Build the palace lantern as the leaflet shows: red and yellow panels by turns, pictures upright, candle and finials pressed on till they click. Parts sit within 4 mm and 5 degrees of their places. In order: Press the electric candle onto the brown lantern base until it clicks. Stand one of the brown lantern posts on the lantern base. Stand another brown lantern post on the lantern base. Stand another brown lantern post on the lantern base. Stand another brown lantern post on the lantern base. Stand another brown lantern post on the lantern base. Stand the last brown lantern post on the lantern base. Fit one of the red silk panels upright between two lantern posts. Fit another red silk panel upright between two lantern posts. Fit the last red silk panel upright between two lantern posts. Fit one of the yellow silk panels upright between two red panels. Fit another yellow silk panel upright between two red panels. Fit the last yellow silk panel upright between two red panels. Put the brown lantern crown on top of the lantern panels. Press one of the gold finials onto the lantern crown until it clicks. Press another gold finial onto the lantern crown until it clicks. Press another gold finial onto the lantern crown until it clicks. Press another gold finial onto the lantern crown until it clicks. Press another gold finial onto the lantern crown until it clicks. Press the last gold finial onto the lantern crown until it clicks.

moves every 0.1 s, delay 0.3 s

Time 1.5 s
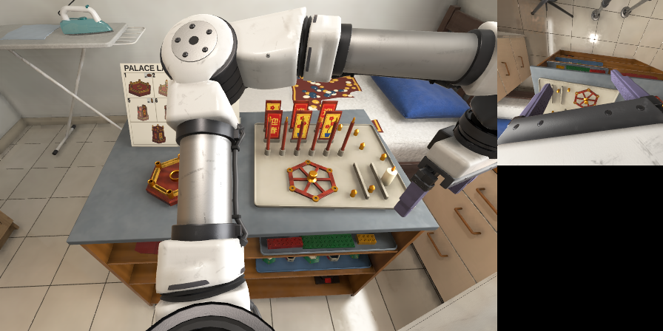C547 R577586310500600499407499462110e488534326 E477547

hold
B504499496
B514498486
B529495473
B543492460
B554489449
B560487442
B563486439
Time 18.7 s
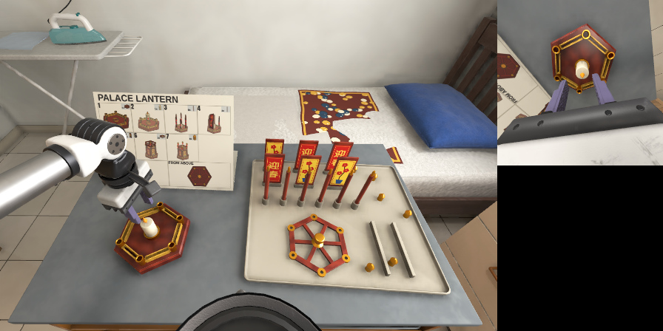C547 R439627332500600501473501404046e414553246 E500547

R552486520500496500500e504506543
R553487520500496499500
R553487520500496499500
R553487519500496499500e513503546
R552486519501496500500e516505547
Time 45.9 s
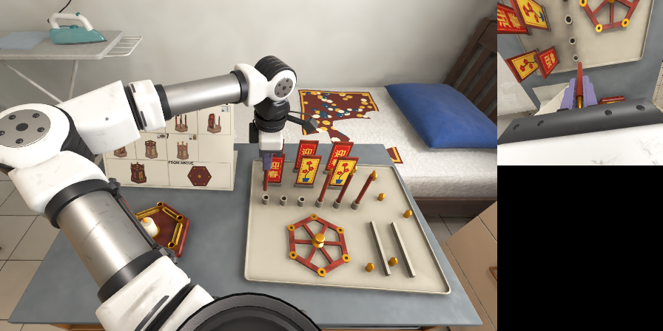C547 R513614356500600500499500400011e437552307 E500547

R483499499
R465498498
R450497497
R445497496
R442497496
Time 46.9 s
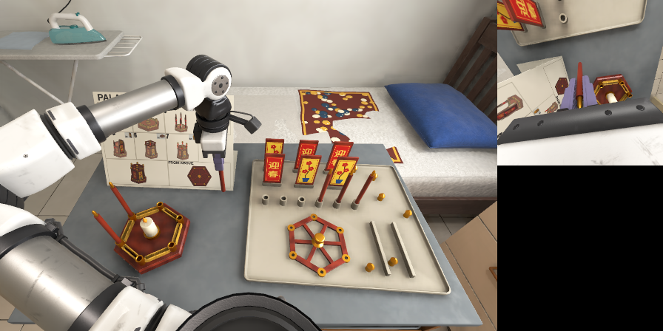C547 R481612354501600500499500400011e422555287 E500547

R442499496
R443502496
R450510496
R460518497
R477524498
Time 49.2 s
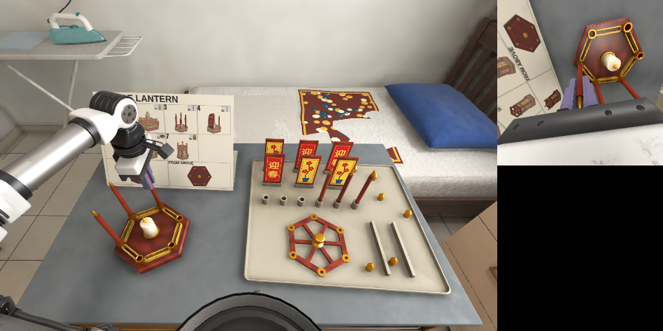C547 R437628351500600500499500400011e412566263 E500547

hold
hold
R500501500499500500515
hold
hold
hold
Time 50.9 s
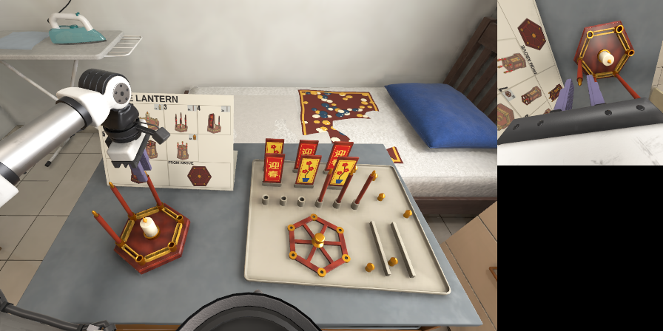C547 R438614351500600500499500400026e414560264 E500547

R557495503
R557498503
R557499503
R558499504
R558499504
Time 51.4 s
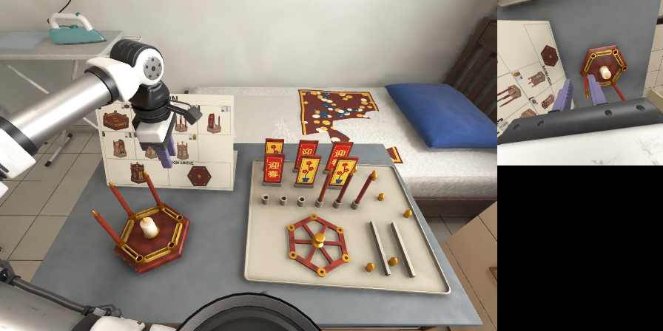C547 R458605352500600500499500400030e417553272 E500547

R558499503
R557499503
R558499503501500499500
R558500504
R557499503
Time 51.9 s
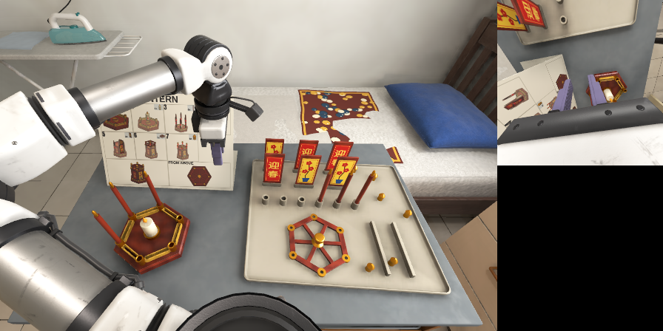C547 R487604353499600499499499400030e425549288 E500547

R557499503e533499538
R558499503e534511541
R558499503e537512539
R557500503e541505534
R557500503
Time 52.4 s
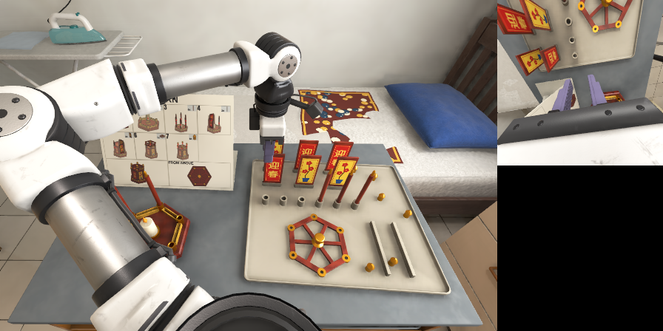C547 R516604355500600500499500400030e439546307 E500547

R555504503
R550511503
R538520503
R522525501
R509523501
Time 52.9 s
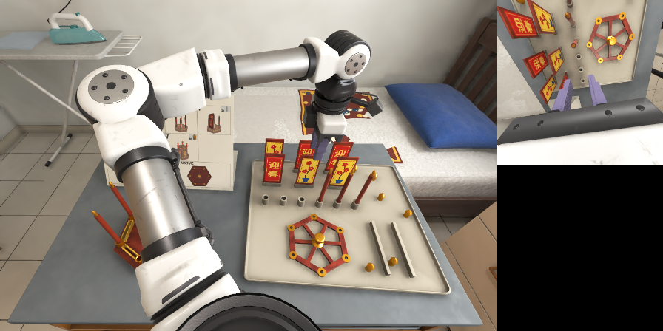C547 R545604356500600500499500400030e461548324 E500547

R502513500
hold
hold
R500500500
hold
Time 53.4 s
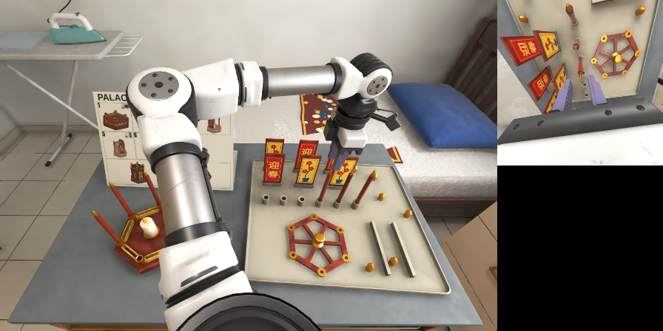C547 R556614357500600500499500400030e470552329 E500547

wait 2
R500510500
R500520500
R500531500
R499534500
R499533500
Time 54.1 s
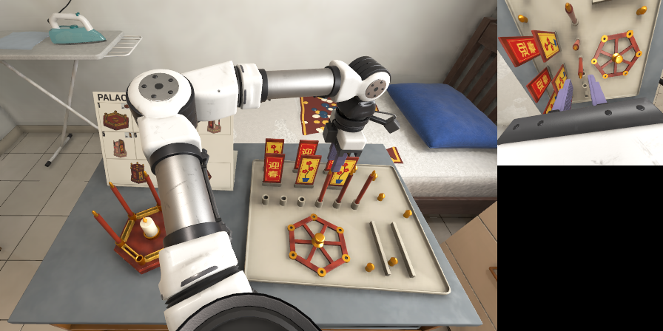C547 R556616357500600500499500400030e469552329 E500547

R500529500
R500522500
R500516500
R500508500
R500503500
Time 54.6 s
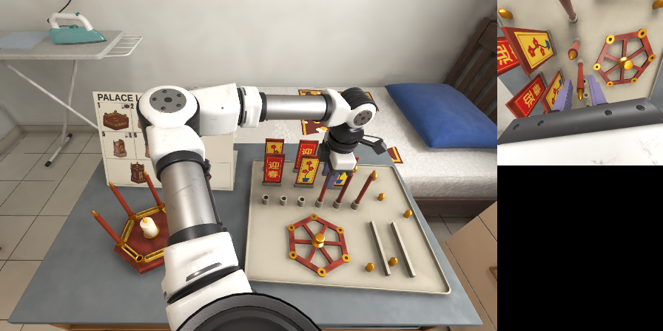C547 R556632356500600500499500400030e469560331 E500547

hold
R500500500500500500470
hold
hold
hold
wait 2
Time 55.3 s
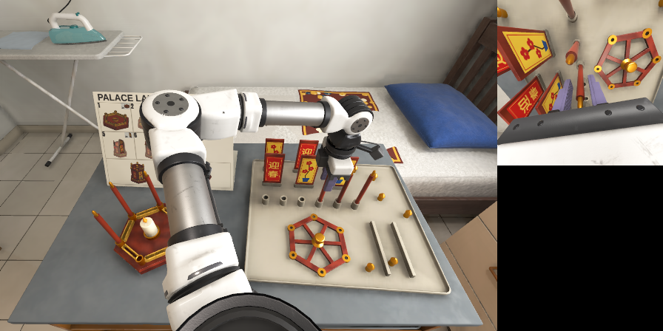C547 R556635356500600500499500400028e470562332 E500547

R500498500
R500488500
R500477500
R499467500
R496464499
R484467494
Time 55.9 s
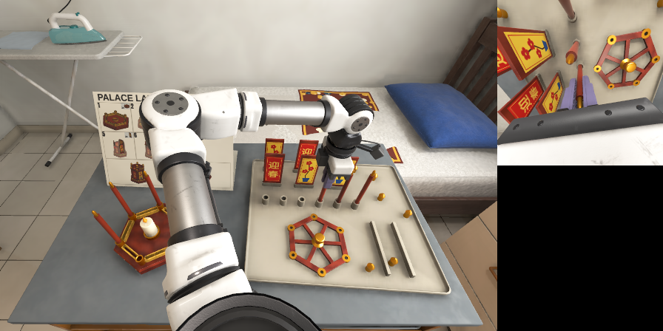C547 R556633356500600500499500400011e470561332 E500547

R470473488
R456482484
R450490482
R452496482
R459498484
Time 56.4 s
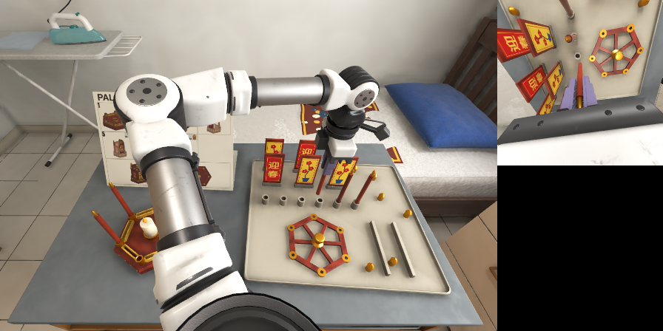C547 R550617354500600500499500400011e463553327 E500547

R475499490
hold
hold
hold
hold
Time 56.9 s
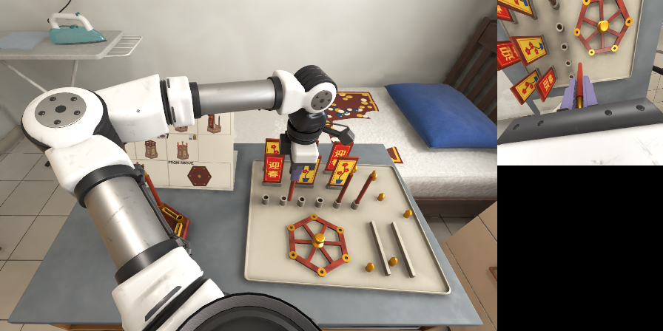C547 R529614346500600500499500400011e444551314 E500547

hold
R484499494
R467499488
R453498482
R448498480
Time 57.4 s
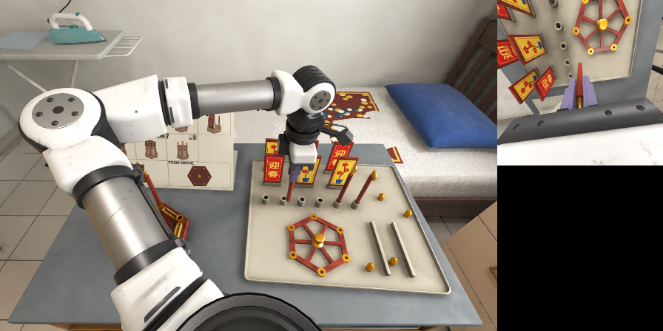C547 R529614346500600500499500400011e444551314 E500547

R445498479
R444498479
R444497479
R445497479499500501500
R445498478
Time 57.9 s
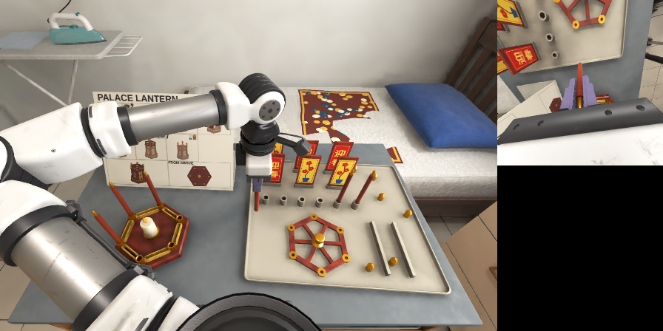C547 R504613337501600500499500400011e427553294 E500547

R445498478
R444498478
R444497479
R444498479
R445498479
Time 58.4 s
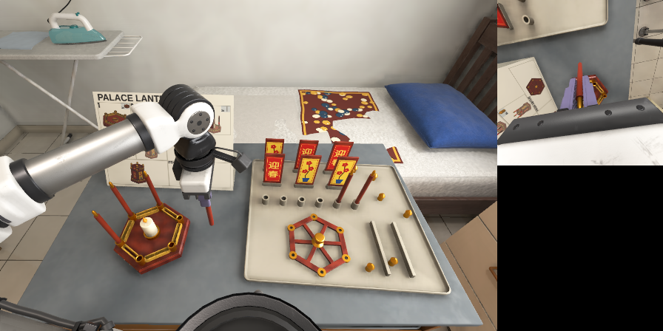C547 R479612328500600500499500400011e414557264 E500547

R445499479
R446502480
R453511482
R462519485
R478524491
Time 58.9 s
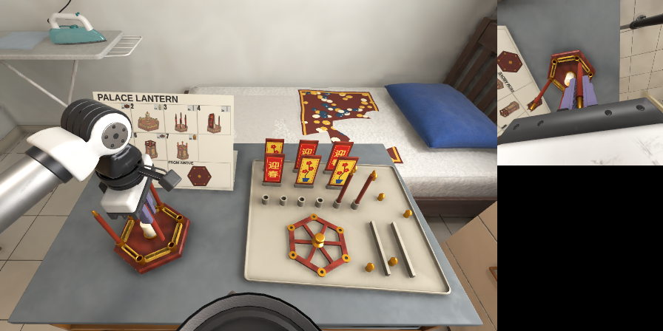C547 R451611317501600500499500400011e412564235 E500547

R491524497
R499517500
hold
R500501500
hold
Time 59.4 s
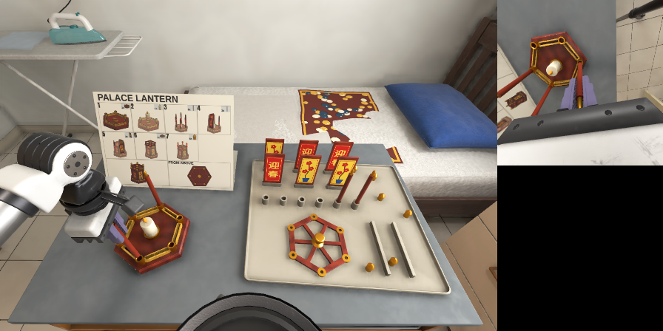C547 R435621311500600500499500400011e414571223 E500547

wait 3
R499503500
R499506500
R499508500
R500509500
R500511500
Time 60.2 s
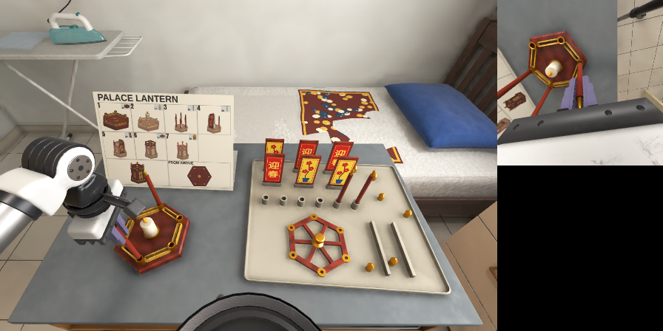C547 R435622311500600500499500400011e414572223 E500547

R500513500
R500513500
R500511500
R500506500
hold
